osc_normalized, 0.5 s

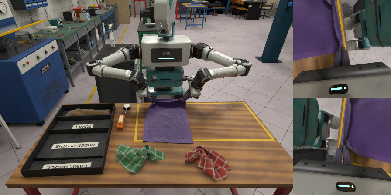R 304 -112 897, -45 27 -85, 88 -1 -47, 5. L 306 114 899, -46 -25 -86, -88 2 47, 3. Base. Camera 1299 -106 1535, -85 -2 -53, -1 100 -2

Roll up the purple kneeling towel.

[0.080, -0.005, -0.105, -0.009, 0.300, -0.038, 1.00, 0.124, -0.007, -0.096, 0.002, 0.303, -0.038, 0.99, 0.000, 0.000, 0.000]
